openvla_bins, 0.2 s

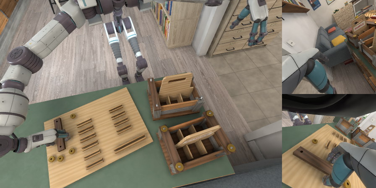R -460 260 758, 7 49 87, 90 -40 16, 56, tips 21 20 153, 34 96 155, 9 96 155. L 512 -303 684, 8 50 86, -34 -80 49, 119, tips 21 14 152, 30 -130 154, 6 -130 154. Camera 1523, -7 -50 -86

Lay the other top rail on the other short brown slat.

128 129 131 128 128 128 120 128 128 128 128 128 128 128 128 128 128 128 128 128 128 128 255 128 128 128 128 128 128 128 128 128
